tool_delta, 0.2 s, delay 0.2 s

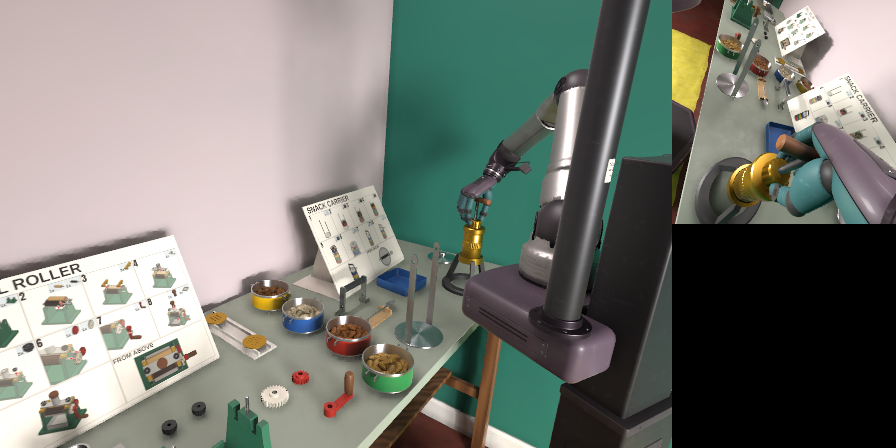R 439 355 1226, 1 100 -1, -94 0 -33, 26, tips 14 26 124, 21 69 126, 4 65 125, -12 59 121, -28 61 109. Base. Camera 582, 1 30 96, 100 -2 0

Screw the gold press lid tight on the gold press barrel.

R502499500499500613485t505533487i499477492m501490496r500500500l500500500 B500500500
